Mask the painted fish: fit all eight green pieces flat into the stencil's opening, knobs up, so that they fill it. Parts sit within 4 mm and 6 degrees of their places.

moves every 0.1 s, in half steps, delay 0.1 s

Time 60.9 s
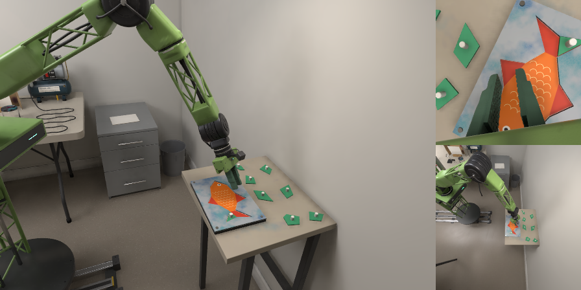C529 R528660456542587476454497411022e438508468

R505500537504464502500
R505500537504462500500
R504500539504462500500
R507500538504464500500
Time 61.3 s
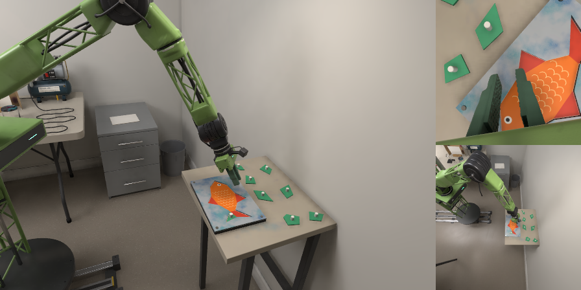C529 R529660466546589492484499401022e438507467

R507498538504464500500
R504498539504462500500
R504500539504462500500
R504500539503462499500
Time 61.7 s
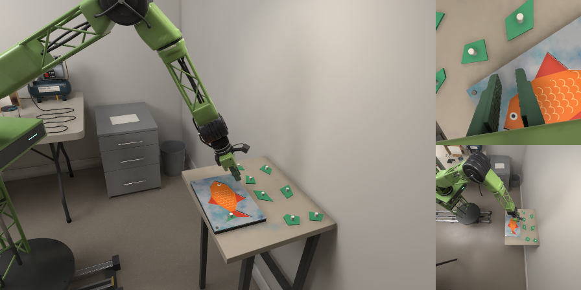C529 R530660474545589507511502401022e438507466

R502500538504464497500
R502500538505464498500
R503500536504462497500
R503500536504462497500
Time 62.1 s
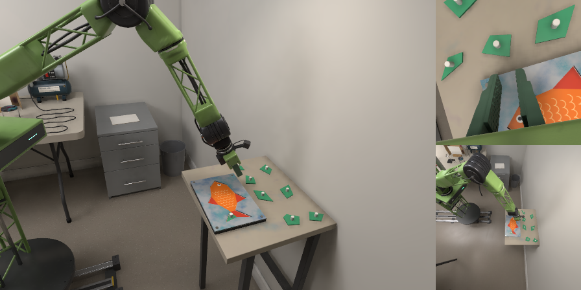C529 R531660482543588521538504408022e439509466

R502498538504464497500
R501500537504464497500
R501498537504462497500
R501498537505462496500
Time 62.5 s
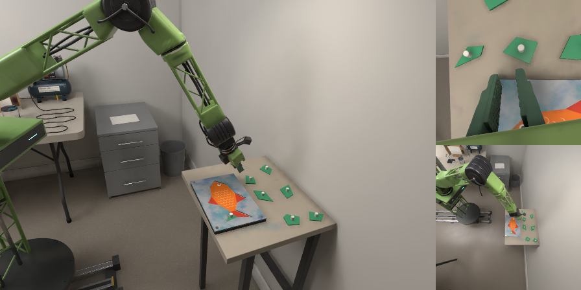C529 R531660490537587534562504421022e441512466

R501500537505462496500
R501500537505462496500
R499500536503462495500
R500500534503462495500
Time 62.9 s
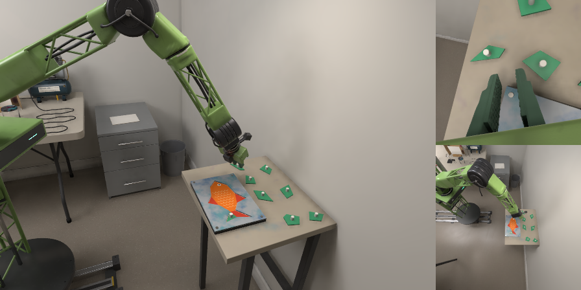C529 R532660498528585545582504442022e443515466

R500502534503462495500
R500504534503464495500
R499506531504468497500
R500506525504474497500
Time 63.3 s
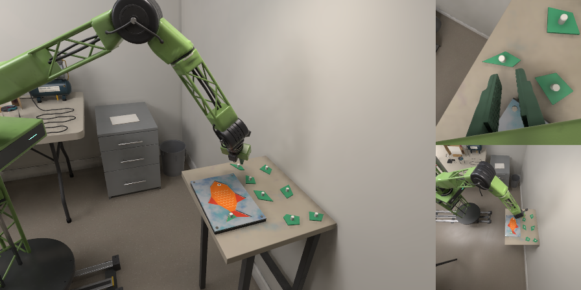C529 R531660505518583553594501467022e446520468

R500504516502480496500
R499502511501488498500
hold
R500502500
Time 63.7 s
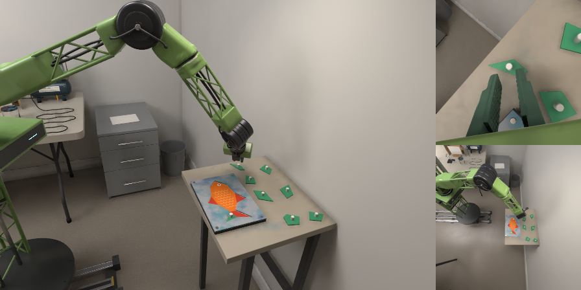C529 R531661508512582556598500479022e447523468

hold
hold
R501514510
R503528520
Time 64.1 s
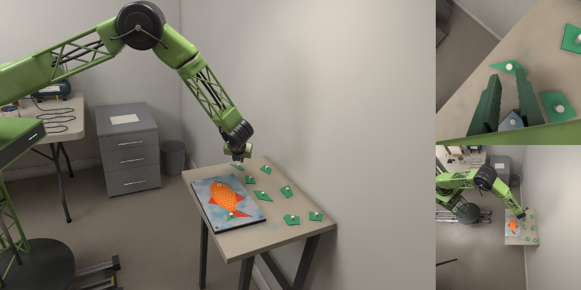C529 R531661508512582556598500478022e447524469

R505540528
R506538526
R504534522
R504526518
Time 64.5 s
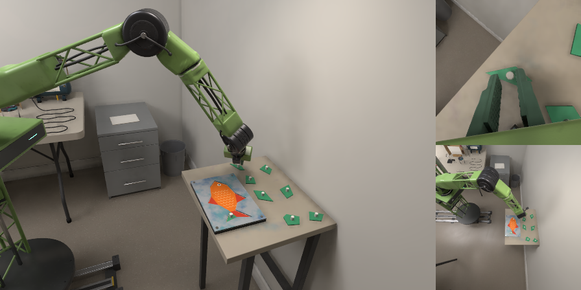C529 R532669514512582556598501478022e450530473

R503514511
R502508505
hold
hold
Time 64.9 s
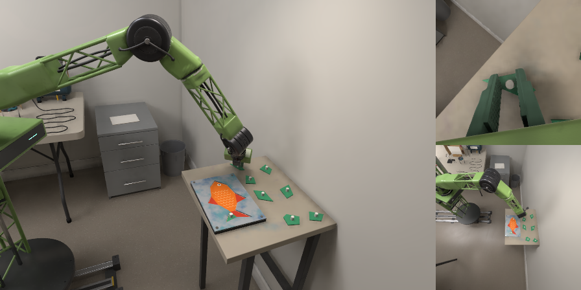C529 R533672516512582556598500478022e451532474

R500500500500498500490
R500500500500498500478
R500500500500500500500
hold
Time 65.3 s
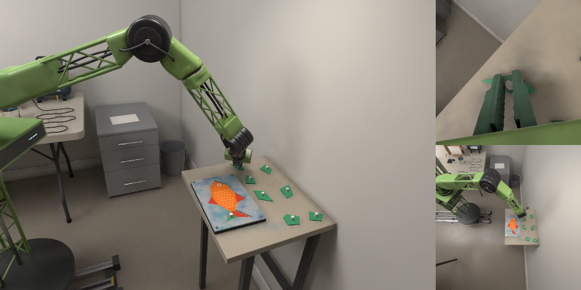C529 R533672516512582556598500479011e451532474

hold
hold
hold
hold
R500490500
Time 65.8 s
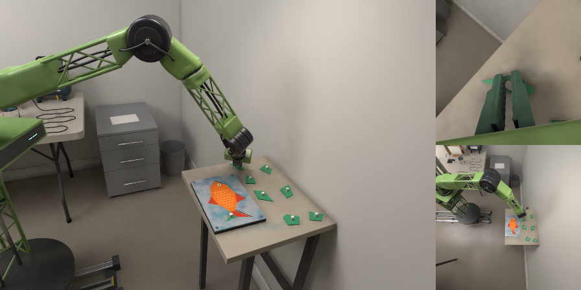C529 R533672516512582556598500479010e451532474

R500480500
R500468496499504497500
R501464489499510497500
R501462480500520500500
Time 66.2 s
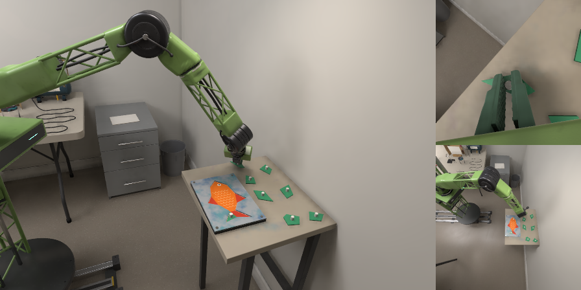C529 R533666515515582555597499476010e448527473

R503470474499526502500
R504478468498532504500
R504488463497536505500
R503496461497538505500
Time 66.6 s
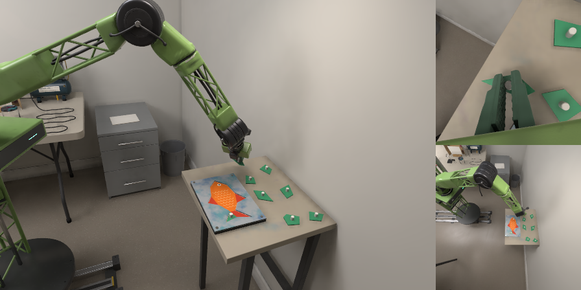C529 R534662508525583550589501454010e445520471

R503498461497538505500
R503498461497536505500
R503502461495536504500
R501502460496538503500
